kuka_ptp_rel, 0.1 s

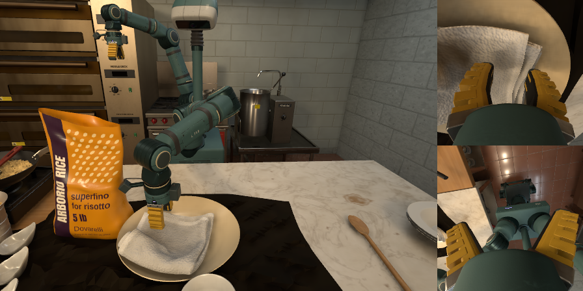R joints -44 19 6 77 -15 99 49, 390 48 448, 0 0 -100, 0 -100 0, 87. L joints -54 -51 -99 79 -59 82 -61, 111 735 64, -3 -14 -99, -21 -97 14, 47. Torso joints 128. Camera 5 1302 490, -8 -93 -36, -100 8 2

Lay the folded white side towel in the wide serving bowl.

L: PTP_REL {A1 -0.06, A2 -0.01, A3 -0.01, A4 -0.14, A5 0.01, A6 0.06, A7 -0.07}
L: GRIP(45.4)
